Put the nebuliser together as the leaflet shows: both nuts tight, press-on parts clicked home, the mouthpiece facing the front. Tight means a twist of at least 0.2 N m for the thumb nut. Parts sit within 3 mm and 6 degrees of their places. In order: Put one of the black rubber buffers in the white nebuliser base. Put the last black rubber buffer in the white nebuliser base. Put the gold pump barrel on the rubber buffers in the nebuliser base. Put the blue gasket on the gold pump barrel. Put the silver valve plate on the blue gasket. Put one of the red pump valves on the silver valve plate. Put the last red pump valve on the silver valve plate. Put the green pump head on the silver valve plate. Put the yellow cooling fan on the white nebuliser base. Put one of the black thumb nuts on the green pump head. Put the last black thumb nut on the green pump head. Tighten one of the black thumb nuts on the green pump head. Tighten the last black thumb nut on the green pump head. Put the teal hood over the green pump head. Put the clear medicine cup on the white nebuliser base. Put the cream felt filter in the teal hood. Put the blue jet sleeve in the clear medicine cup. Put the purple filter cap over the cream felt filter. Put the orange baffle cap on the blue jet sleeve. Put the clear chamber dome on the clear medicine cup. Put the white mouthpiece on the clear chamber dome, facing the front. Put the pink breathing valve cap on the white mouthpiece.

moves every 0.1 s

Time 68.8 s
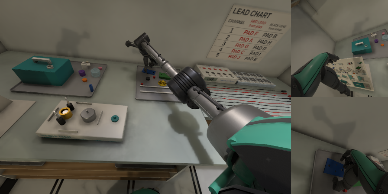C542 R513589413513599492547501588038t515511616i515583617m506544574r490540566l478539559e537546320 L373503298500600500550500413096t515512623i521394624m504394625r487393622l472396602e385507211 E469533

Rt500504499i501495498m500500499r500500499
Rt500505499i501494498m500500497r500500497l501500497
hold
R500500500500498500500t499496498i499505499m500500502r500500502l500500501
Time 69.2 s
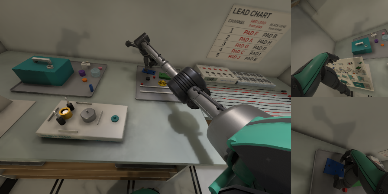C542 R513589413513599492547501588028t515517614i516576614m506544571r490540563l479539556e537546320 L373503298500600500550500413096t515512623i521394624m504394625r487393622l472396602e385507211 E469533

R498499500501486500500i499507500r500500502l500500502
R496499500501475500500t500494499m500500503
R497499500501479500500r500500501l500500501
R499500500500490501500
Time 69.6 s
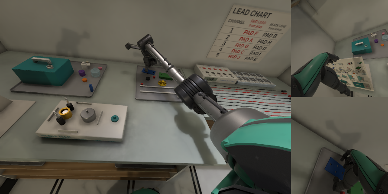C542 R512589413515599497523500597038t515511613i515583614m506544574r490540565l479539559e545551320 L373503298500600500550500413096t515512623i521394624m504394625r487393622l472396602e384507211 E469533

hold
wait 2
R500499500
hold
hold
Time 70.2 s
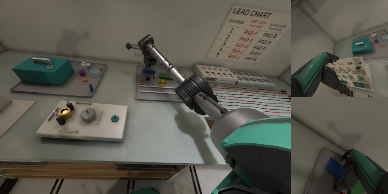C542 R512589413514599496522500597038t515510613i515583614m506544574r490540566l478539559e546552320 L373503298500600500550500413096t515512623i521394624m504394625r487393622l472396602e385507211 E469533

hold
R501502500
R502504501
R503505501500500499500
R502505501
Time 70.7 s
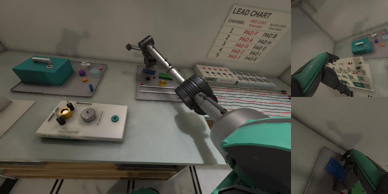C542 R512591414514599496522500597038t515510613i515583614m506544574r490540566l478539559e546552320 L373503298500600500550500413096t515512623i521394624m504394625r487393622l472396602e385507211 E469533

R501505501
R500504500
R500503500
R500504500
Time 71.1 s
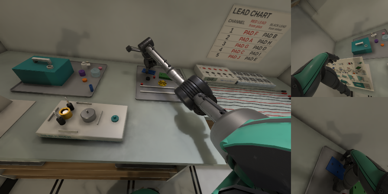C542 R513593414515599496522500597038t515510613i515583614m506544574r490540566l478539559e546552319 L373503298500600500550500413096t515512623i521394624m504394625r487393622l472396602e385507211 E469533

R500504500
R500504499
R500504499
R500499500
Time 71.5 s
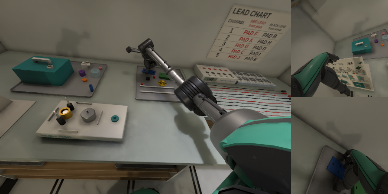C542 R513594414515599497522500597038t515511613i515583614m506544574r490540566l478539559e545553319 L373503298500600500550500413096t515512623i521394624m504394625r487393622l472396602e385507211 E469533

hold
hold
hold
hold
hold
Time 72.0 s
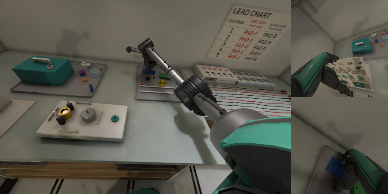C542 R513594414515599497522500597038t515511613i515583614m506544574r490540566l478539559e545553319 L373503298500600500550500413096t515512623i521394624m504394625r487393622l472396602e385507211 E469533

R501502499t501505494i501496494
R501504500i501495494
R500504500t501505495i501495495
R500502500t500504497i500496498
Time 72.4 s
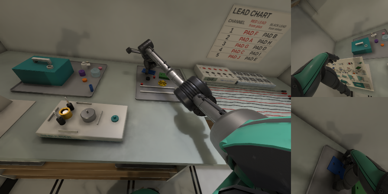C542 R513595414515599496522500597030t516516607i516577608m506544574r490540566l478539559e545553319 L373503298500600500550500413096t515512623i521394624m504394625r487393622l472396602e385507211 E469533

Rt500504499i500496499
Rt501505500i501495500
R500500500t500502499i500498499
Rt500504499i501496499m500500498r500500498l501500499
Rt500507498i501493498m500500497r500500497l501500497
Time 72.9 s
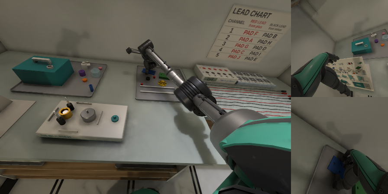C542 R513595414515599497522500597028t516517607i516577608m506544573r490540565l479539559e545553319 L373503298500600500550500413096t515512623i521394624m504394625r487393622l472396602e385507211 E469533

Rm500500497
Rm500500497r500500497
Rm500500497r500500497l500500498
Rm500500497l500500498
Rm500500497r500500497l500501498
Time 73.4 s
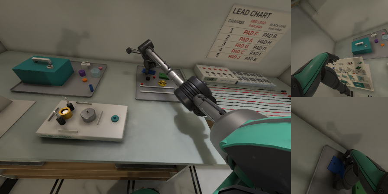C542 R513595414515599497522500597028t516518607i516577608m506544568r491540561l479539555e545553319 L373503298500600500550500413096t515512623i521394624m504394625r487393622l472396602e385507211 E469533

Rm500500497r500500497l501501498
hold
R499494499m500500497r499501498l500501498
R498482498500498500500
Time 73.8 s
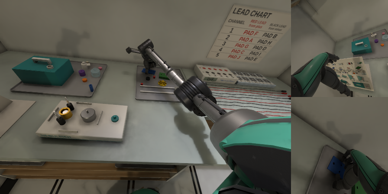C542 R512594414515599497522500598028t516518607i516577608m506544565r490540558l479541553e545553319 L373503298500600500550500413096t515512623i521394624m504394625r487393622l472396602e385507211 E469533

R490471490500494501500
R476467477500488502500m500501498r500501499l500501499
R465469466500482503500
R459473461500477504500
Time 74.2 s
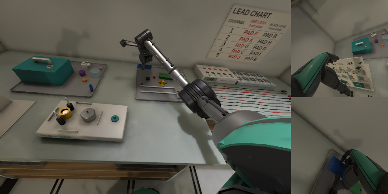C542 R502581404512599500503499600028t516518607i516577608m506545563r490541557l478542552e550555319 L373503298500600500550500413096t515512623i521394624m504394625r487393622l472396602e385507211 E469533

R457476459499473504500r500501499l500500499
R455477458498471505500e507505498
R455476458498471505500e502501499
R456477459497472505500
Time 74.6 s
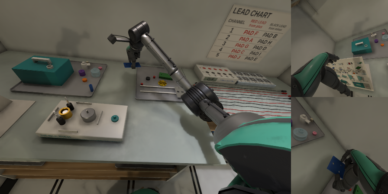C542 R483571387505600503464500593028t516518607i516577608m506545563r490542556l478542551e553558317 L374503298500600500550500413096t515512623i521394624m504394625r487393622l472396602e385507211 E469533

R457477460497474504500
R460479463498478503500
R466482469498484503500
R475487477498490502500
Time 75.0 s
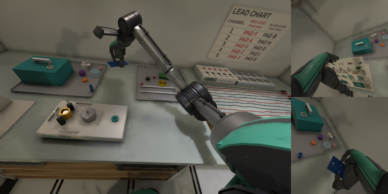C542 R468564373501600501440500580028t516518607i516577608m506545563r490542556l478542551e548557318 L373503298500600500550500413096t515512623i521394624m504394625r487393622l472396602e385507211 E469533

R485491486499495501500
hold
hold
hold
hold
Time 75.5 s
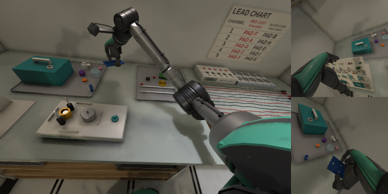C542 R466562371500600500438500578028t516518607i516577608m506545563r490542556l478542551e545557318 L373503298500600500550500413096t515512623i521394624m504394625r487393622l472396602e385507211 E469533

B499500500
B491498500
B476496500
B461494500
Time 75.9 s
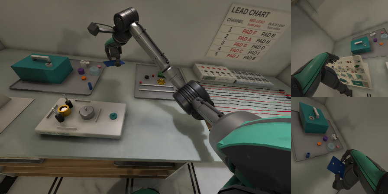C543 R466563371501600499438501578028t516518607i516577608m506545563r490542556l478542551e545556318 L373504298501600499550499413096t515512623i521394624m504394625r487393622l472396602e385507211 E469533

B452492500
R503495495 B452492500
B461493500
B477496500
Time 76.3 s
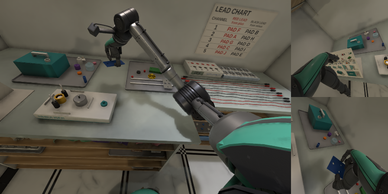C542 R465561371500600501438499578028t516518607i516577608m506545563r490542556l478542551e543557320 L373503298500600501550501413096t515512623i521394624m504394625r487393622l472396602e383508214 E469533

hold
hold
hold
hold
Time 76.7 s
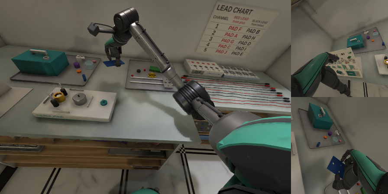C542 R466562371500600500438500578028t516518607i516577608m506545563r490542556l478542551e546557317 L373504298500600500550499413096t515512623i521394624m504394625r487393622l472396602e385507211 E469533

hold
hold
hold
hold
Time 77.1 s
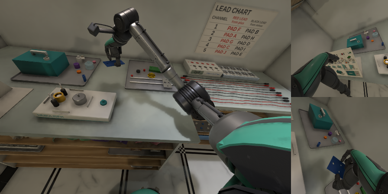C542 R466562371500600500438500578028t516518607i516577608m506545563r490542556l478542551e545557318 L373503298500600500550500413096t515512623i521394624m504394625r487393622l472396602e385507211 E469533

hold
hold
R490499489501496500500
R477499479501492499500
